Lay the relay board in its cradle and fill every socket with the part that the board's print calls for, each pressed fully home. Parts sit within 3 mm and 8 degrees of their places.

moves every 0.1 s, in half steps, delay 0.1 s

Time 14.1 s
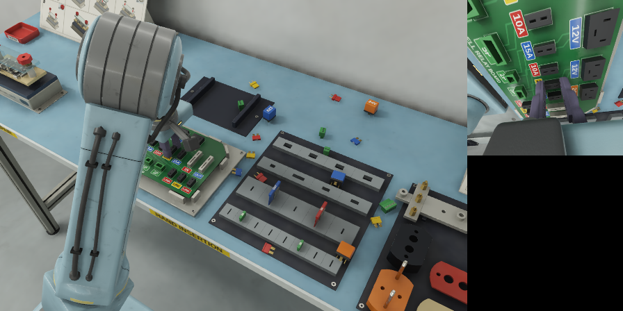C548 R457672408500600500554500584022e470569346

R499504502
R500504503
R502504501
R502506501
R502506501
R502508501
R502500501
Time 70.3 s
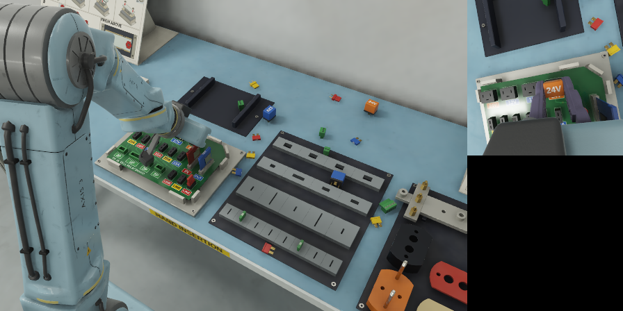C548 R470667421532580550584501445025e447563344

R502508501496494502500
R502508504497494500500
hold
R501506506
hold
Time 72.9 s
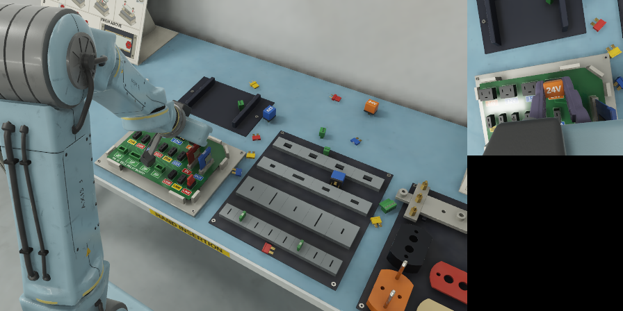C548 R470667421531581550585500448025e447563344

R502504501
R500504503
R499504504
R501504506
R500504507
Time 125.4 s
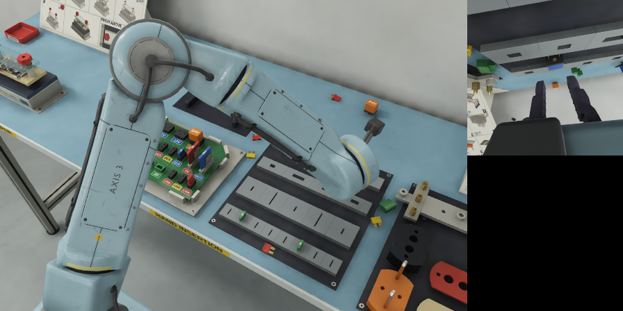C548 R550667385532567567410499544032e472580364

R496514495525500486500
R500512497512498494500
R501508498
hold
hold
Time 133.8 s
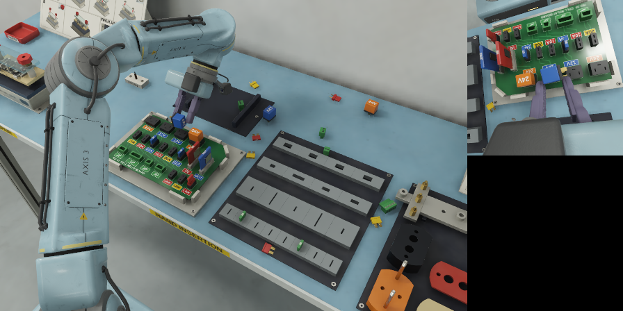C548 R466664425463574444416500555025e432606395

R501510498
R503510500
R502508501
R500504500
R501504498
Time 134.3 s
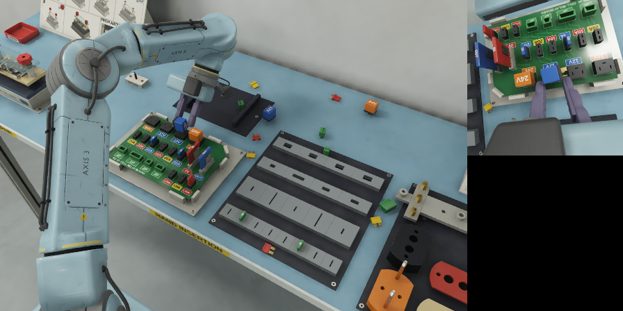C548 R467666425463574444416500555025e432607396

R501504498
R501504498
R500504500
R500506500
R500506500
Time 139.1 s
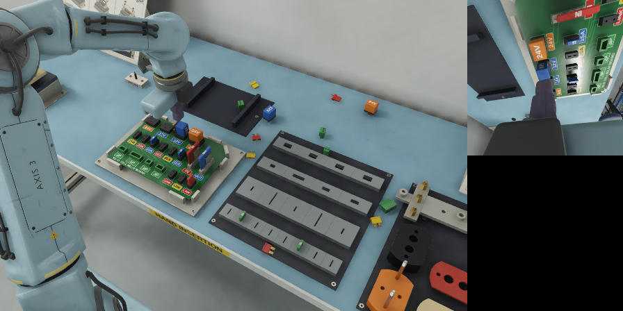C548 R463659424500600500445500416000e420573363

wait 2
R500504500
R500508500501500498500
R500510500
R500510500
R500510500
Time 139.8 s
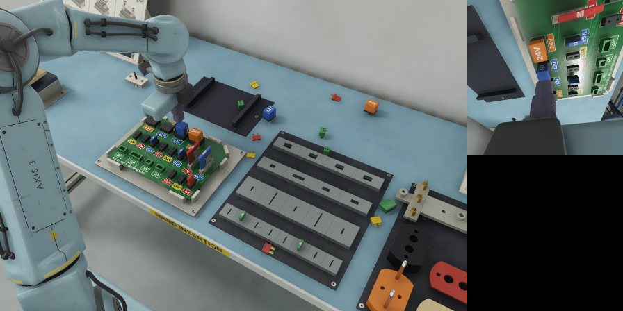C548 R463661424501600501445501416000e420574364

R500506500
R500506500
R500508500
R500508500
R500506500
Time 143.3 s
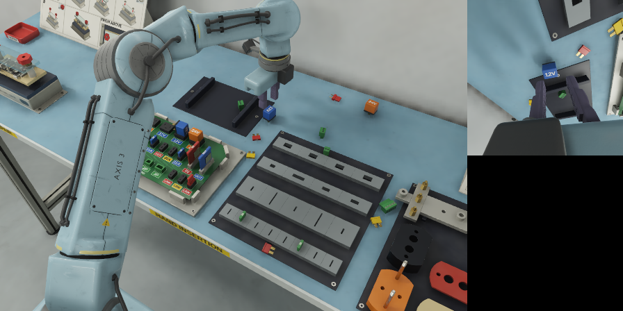C548 R517663442500600500432500427031e458599388

hold
hold
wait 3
R499504502500498500500
R499510502500496500500
R499518502500496500500e494510508
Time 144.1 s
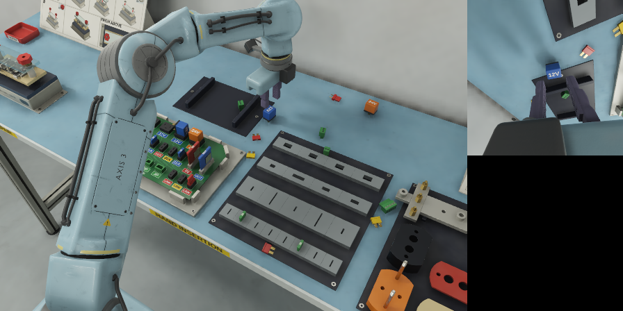C548 R517664443500600500433500426031e458599388

R497524500
R497530500500498500500
R500532500
R502528501
R502520501
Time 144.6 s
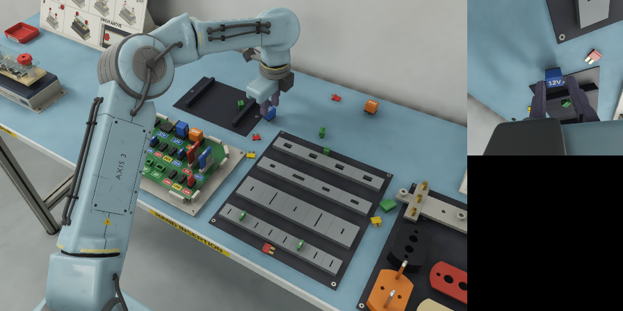C548 R517672443500600500434500425031e457602391

R498510499
R495506496
hold
hold
hold
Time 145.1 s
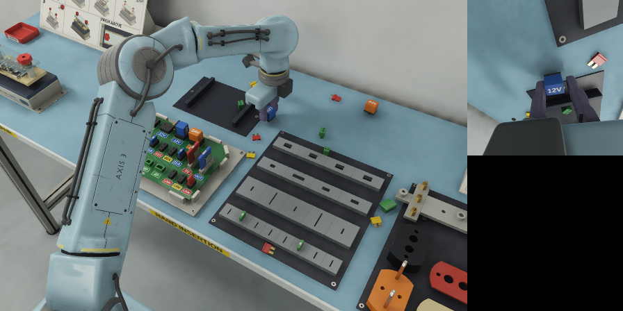C548 R516674443500600500434500425031e456602391

R500500500500500500469
hold
hold
hold
hold
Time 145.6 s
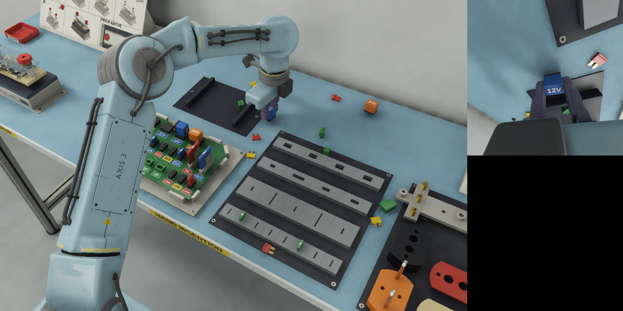C548 R516674443500600500434500425025e456602391

hold
hold
hold
R500488500
R499472502
R493442500500496500500
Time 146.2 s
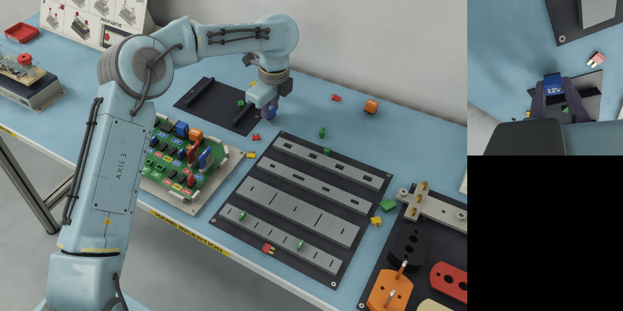C548 R516671443500600500434500425025e456601390

R480418498500488500500
R456416493500470500500
R431432487500448500500
R406462484500426500500
R388486478498410499500
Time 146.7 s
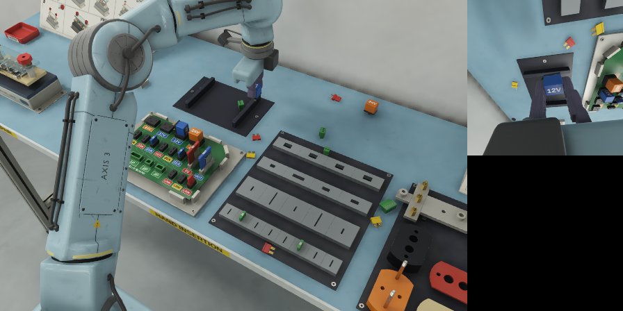C548 R502653440500600501467501406025e448587380

R373500478498400499500
R366504477500400500500
R366504477500402500500
R370504478498404499500
R386514480498414499500
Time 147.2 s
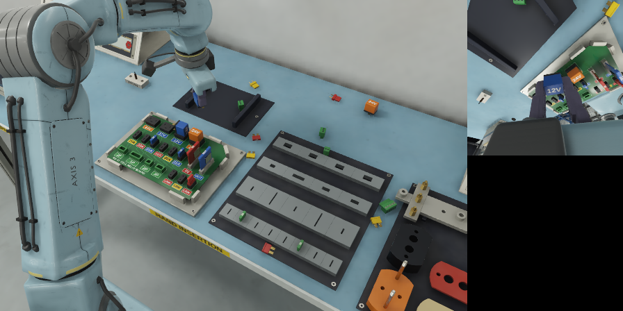C548 R463654433501600501563500422025e435572364

R407528485498428499500
R435538490500452500500e479498495
R465540494500476500500
R485532497500490500500
R496518499
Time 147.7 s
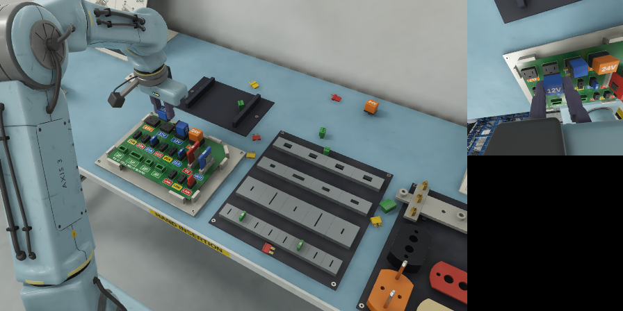C548 R451663431501600501584500446025e431572362

R498506499
hold
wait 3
R500502500
R500506500499500502500
R500510500
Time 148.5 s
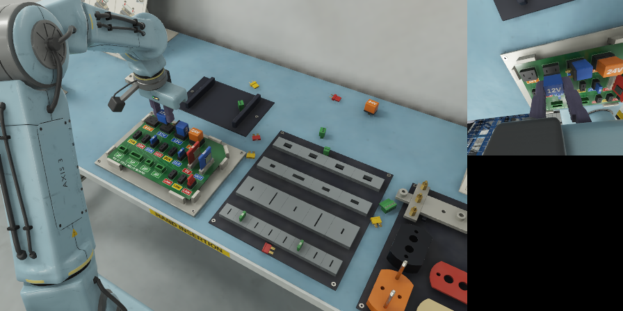C548 R451664431500600501584500446025e431572363

R500510500499500502500
R500508500
R500506500
R500506500
R500506500
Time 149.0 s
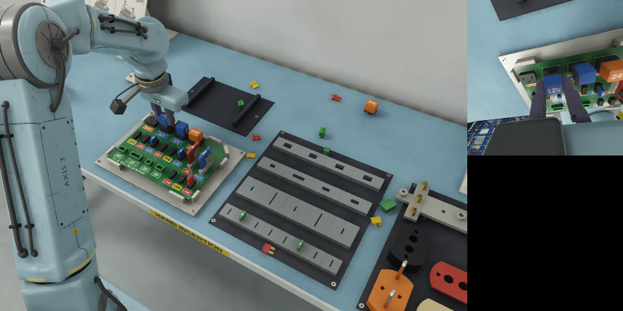C548 R451666431500600500584500446025e431573364

R500506500
R500506500
R500508500
hold
R500510500
R500512500
R500514500
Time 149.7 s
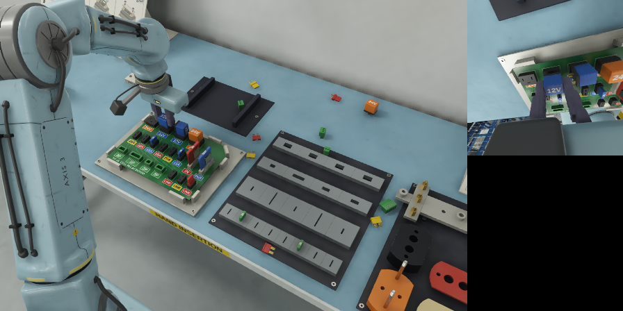C548 R451667431500600500584500446025e431573364

R500516500
R500518500
R500522500
R500522500
hold
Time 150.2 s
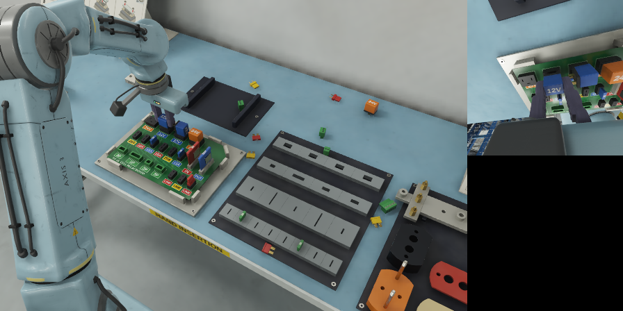C548 R451668431500600500584500446025e431573365

R500500500500500500500
hold
hold
hold
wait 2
R500506500
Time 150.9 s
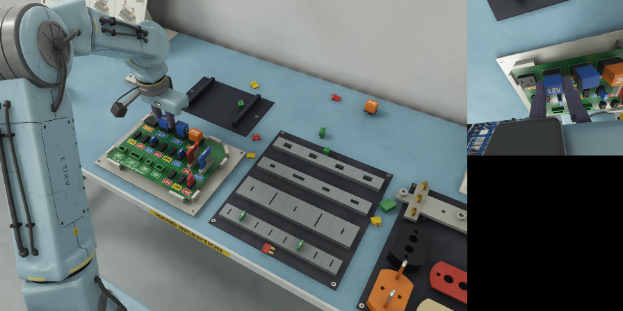C548 R451668431500600500584500446025e431573365

R500512500
R500514500
R500516500
hold
R500516500499500502500
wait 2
R499512502
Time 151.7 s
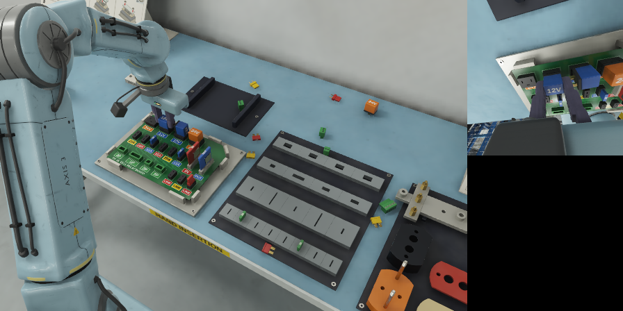C548 R451668431500600500584500446025e431573365

R499506502500500500515
R499506502500500500506
hold
R500498500
hold
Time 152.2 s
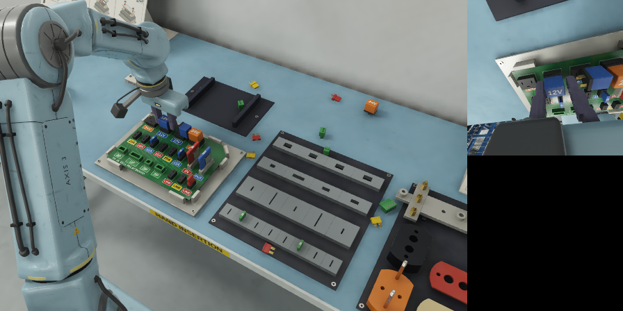C548 R451669431500600500584500446031e431574365

R499490502
R498480503
R499464504
R504452508502496501494
R526462516506484505500
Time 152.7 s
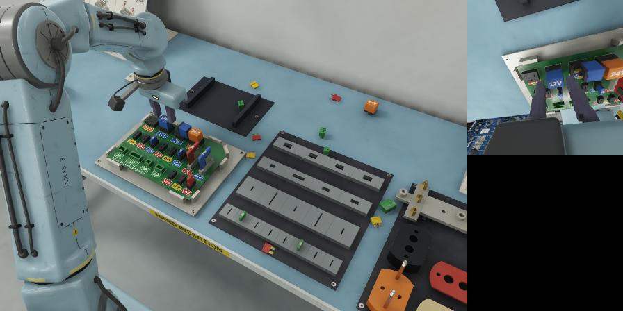C548 R451661432499600500585501447030e431572363

R550480526514472508500
R576492542522458511500
R595492556529444511500
R610494560533438509500
R612498556537438507500
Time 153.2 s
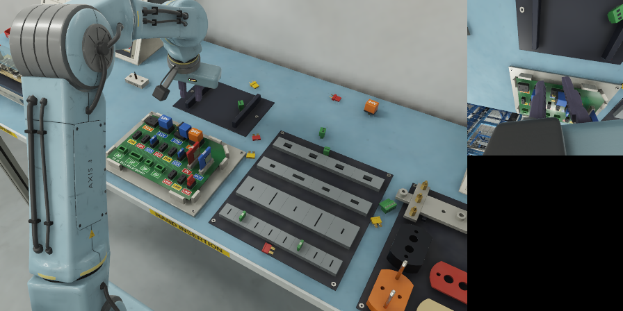C548 R472658444487597518598515488025e450575366

R613500559542438503500
R614502565546438501500
R612506566546440498500
R609516561545448496500
R584526551538460495500
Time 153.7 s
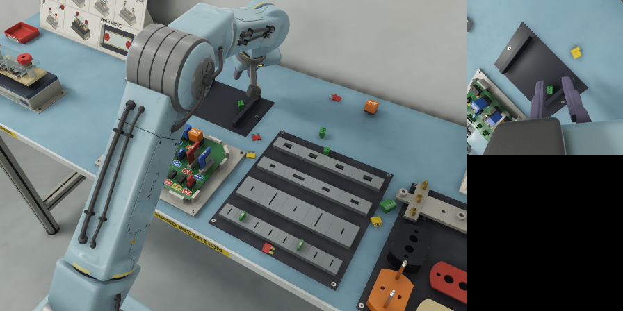C548 R504660462469584544586506550025e481590370

R554536534525474496500e557560517
R525540520514488498500
R507528507
R502516501
hold
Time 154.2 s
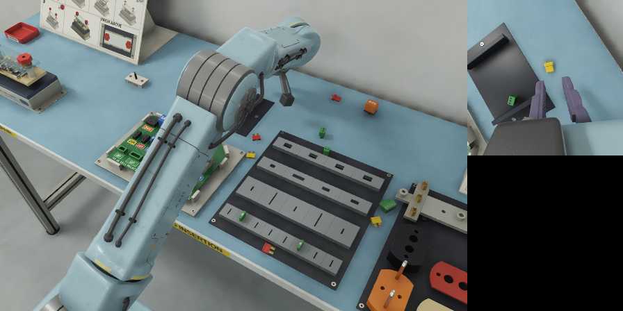C548 R509667466466580549582500558025e489600373

hold
hold
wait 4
R497504500500498500500
R495508504500496500500
R490518507500496500500
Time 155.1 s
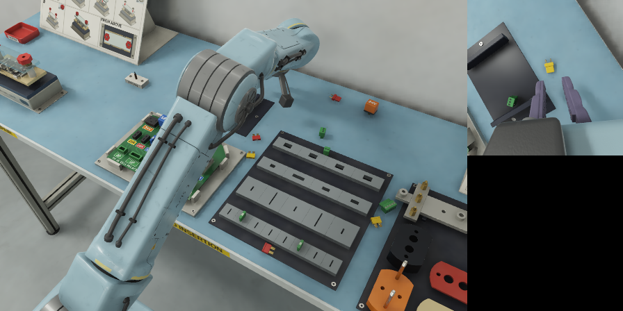C548 R508668466465580548581500559025e490600373

R486528512500496500500
R487536515
R489536515
R491530513
R493520510
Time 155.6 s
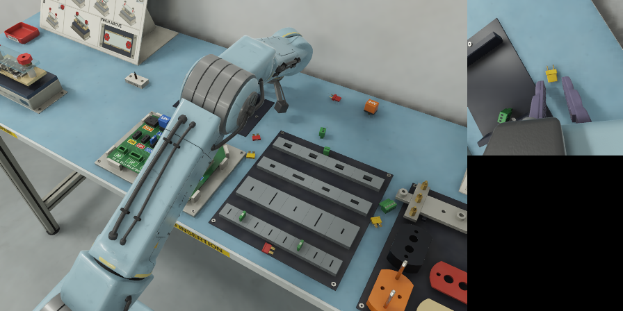C548 R505676470464580547580500560025e490605377

R500512507
R505508506
R506506505
hold
R503506502500500500475
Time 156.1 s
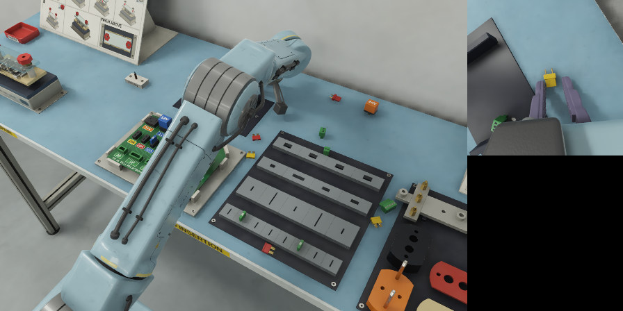C548 R505677471464580548580500560025e490607378

hold
hold
hold
hold
hold
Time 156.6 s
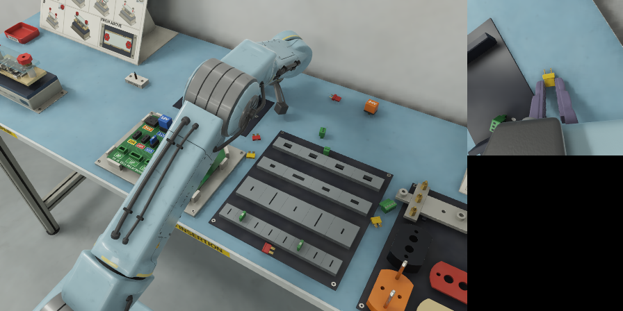C548 R506677471464580548580500560015e490607378

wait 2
R499496502
R499482502
R498444499500500497500
R497410493496500495500
R486396475489498485500
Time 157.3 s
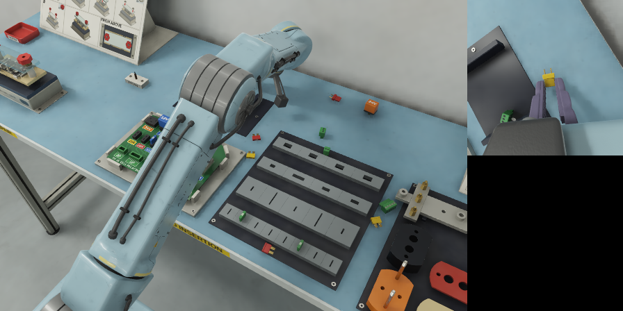C548 R505666471466581547580499560015e487602377

R472404450482496474500
R453430414471492462500
R443464387459492451500
R437484378454490444500
R435490374451490442500
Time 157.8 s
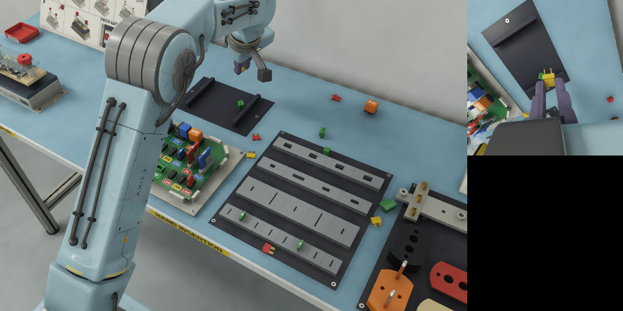C548 R493651447497598520574488567015e463578365

R436492370449490444500
R436492370448490445500e393456457
R436488373447490447500e404470463
R434490373445490446500
R437496378444492447500
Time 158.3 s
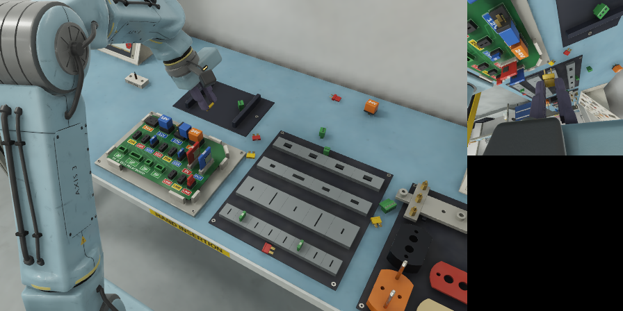C548 R476648413546586478560488579015e436566353

R443506387446494451500
R449528404452494458500
R457550422462496468500
R474562454474500481500
R486560475487500491500
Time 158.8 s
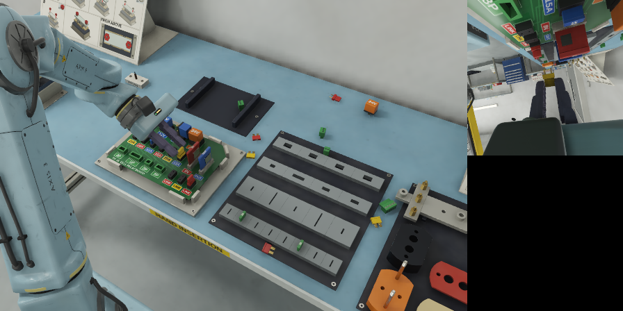C548 R464658390571552453555500584015e424570358

R495542489
R498524496
hold
hold
hold
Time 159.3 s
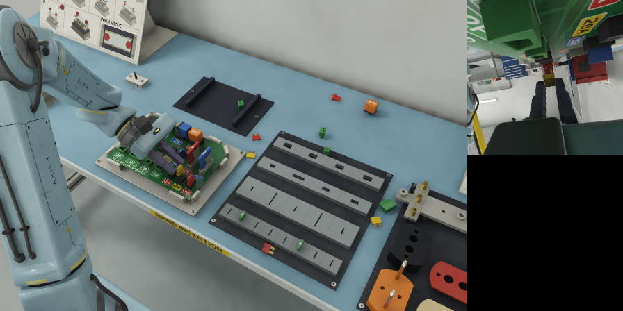C548 R464663389572552453555500584015e422573362

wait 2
R500502500
R500506500
R498510499
R498512499498500499500
R500510500
R502506501
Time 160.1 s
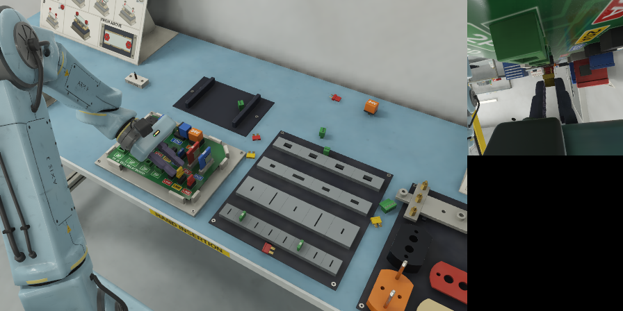C548 R464665389572551453554500584015e422574364

R502504501
R502506501
R500508500
R500508500
R500510500
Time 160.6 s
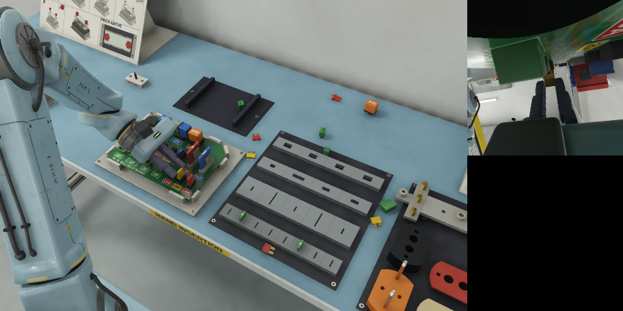C548 R464666389572551453555500584015e422574365

R500512500
R502514501
R502512501
R500500500
hold
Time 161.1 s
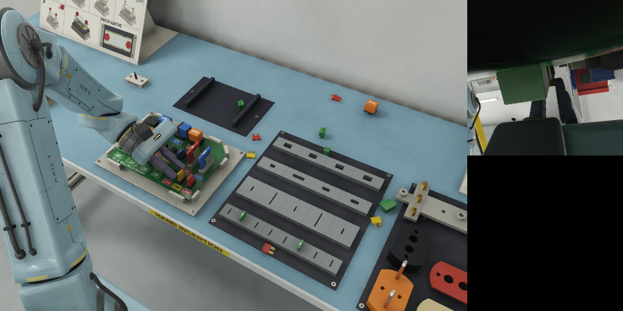C548 R464667389573550453555500584015e421575366

hold
hold
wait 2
R500500500500500500514
R502500501500500500505
hold
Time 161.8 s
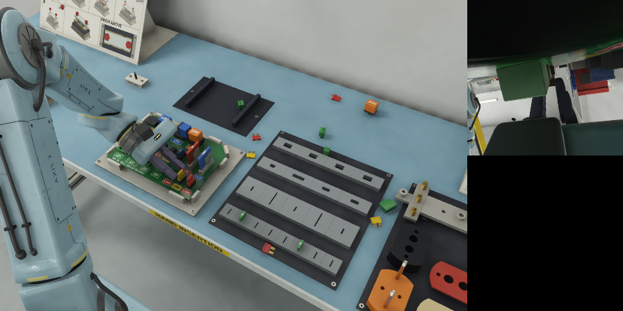C548 R464667389572551453555500584022e422575365

hold
hold
hold
R500498500
R500490497
R498474496
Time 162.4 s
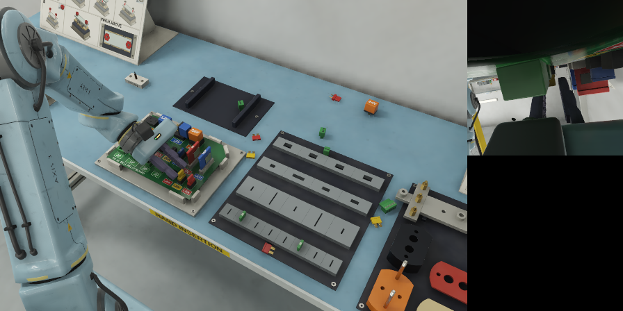C548 R464667389572551453555500584020e422574365

R498446496
R500426500500500503508
R513432507503498510500
R533450519504492518500
R563474536510486534500
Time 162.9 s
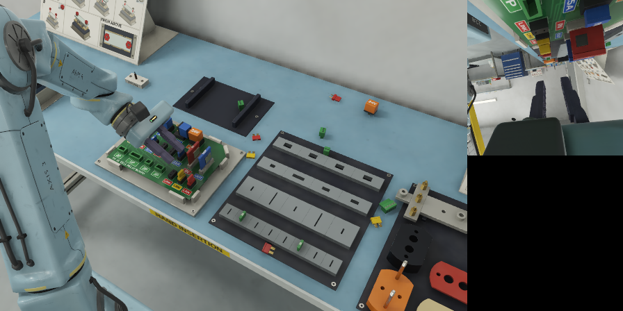C548 R465652390570555455553501585028e427567353

R585496549518478547500
R599514554523472554500
R600526553523470556500e559496493
R593542549524470549500e556508511
R576556545524474539500e560516523
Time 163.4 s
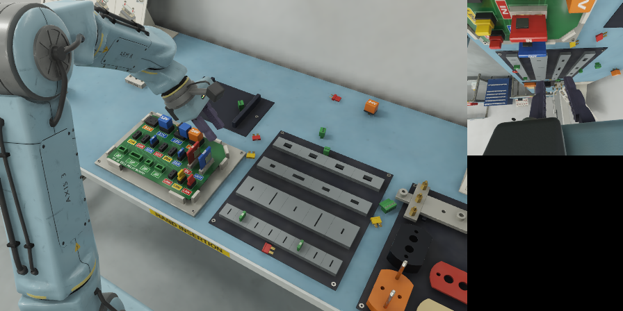C548 R489654403545587480531506595028e443565350

R551564532517482524500
R527562517511490513500
R507546507
R502526501
R499512502
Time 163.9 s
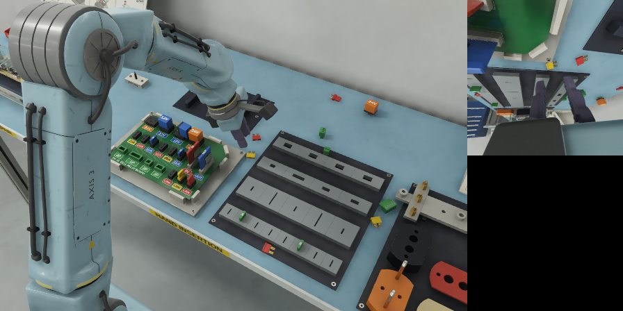C548 R499667409531595494519500598028e450569356

hold
hold
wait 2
R498504499
R501508498500502500500
R506516499500504500500
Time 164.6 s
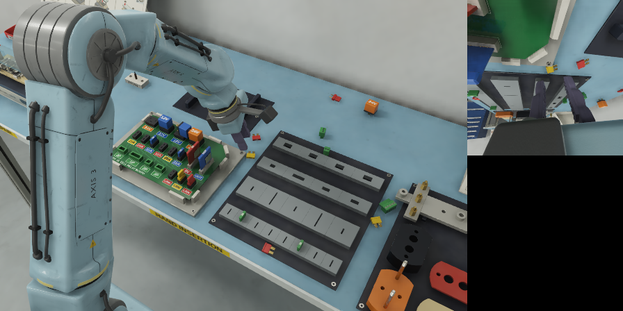C548 R498669409531595494519500598028e451569357

R508522499
R508530499
R508532499
R507528500
R506520499
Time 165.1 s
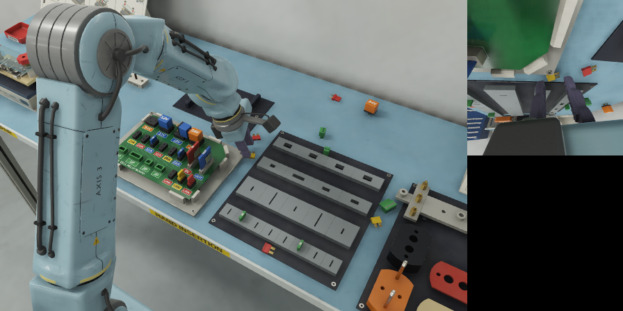C548 R501676408531595493521500598028e453572361

R503510502
R503504507
hold
hold
hold
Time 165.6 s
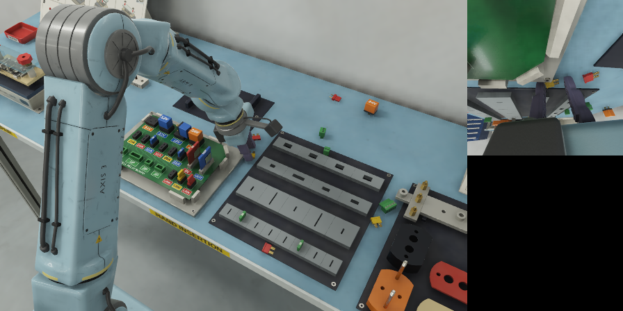C548 R501678409531595493521500598028e453573362

R500502500500500500472
hold
hold
hold
hold
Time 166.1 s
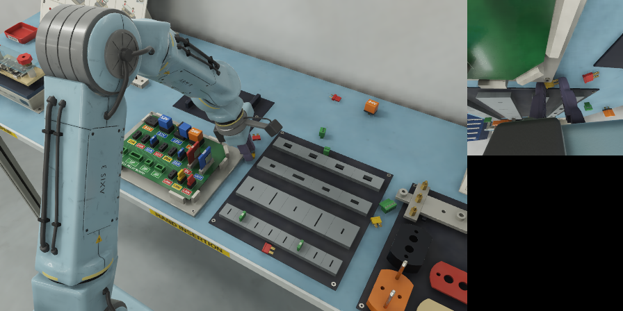C548 R501678409531595493521500598020e453573362

hold
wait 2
R500492500
R500478503500502500500
R505456506500508503500
R516446516500518503500
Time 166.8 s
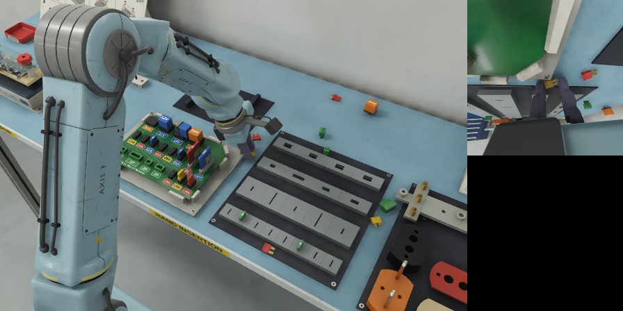C548 R501675410531595493522500598019e453572360

R533456536502542504500
R548474557501562506500
R556490565499570504500
R555500564497570500500
R550508563497568500500
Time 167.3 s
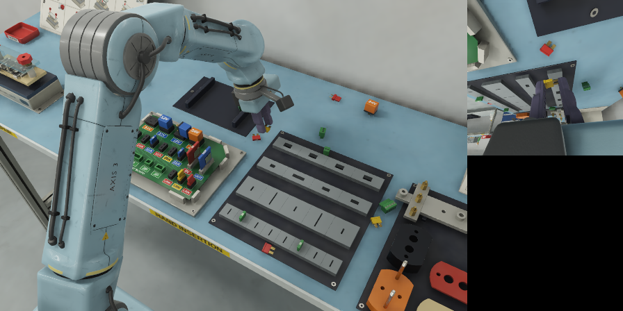C548 R512666422521596481565501576019e460584374

R549514558496562499500
R550520551495558496500
R538530540495546496500
R522542524495530496500
R512538511497516498500
